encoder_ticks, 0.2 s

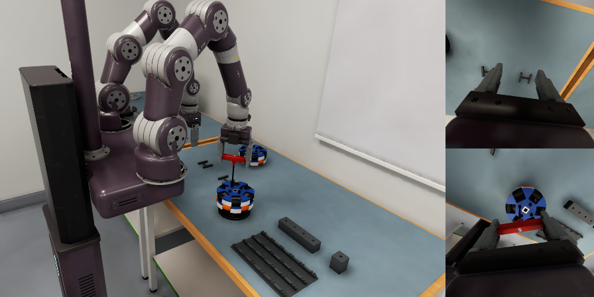R joints -16 10 31 110 1 29 155, 366 -99 191, -1 1 -100, 65 -76 -1, 83. L joints 0 21 17 125 0 18 0, 356 187 163, 0 0 -100, 1 100 0, 70. Torso joints 779. Base. Camera -246 -859 669, 54 73 -41, 81 -58 4
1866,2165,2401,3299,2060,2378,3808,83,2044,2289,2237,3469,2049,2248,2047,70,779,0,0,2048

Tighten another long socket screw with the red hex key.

1864,2163,2400,3299,2059,2382,3787,74,2044,2288,2236,3469,2049,2249,2047,70,779,0,0,2048
